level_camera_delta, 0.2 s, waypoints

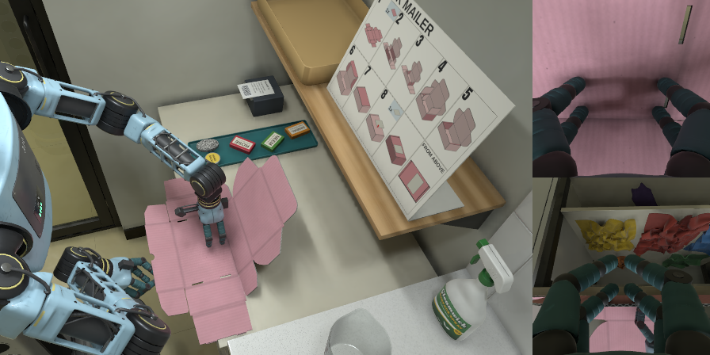R -246 1115 538, 66 73 21, -30 0 95, 6, tips 19 -11 131, 19 11 131, -19 11 131, -19 -11 131. L -94 1089 688, 0 100 0, -30 0 95, 75, tips 19 46 131, 19 -46 131, -19 -47 131, -19 45 131. Base. Camera 1906, 4 78 63, 100 -6 0

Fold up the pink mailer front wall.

R516460505495501515501t500500500i500500500m500500500r500500500 L499510501500500500499t500499500i500499501m500501500r500501501 B500500500
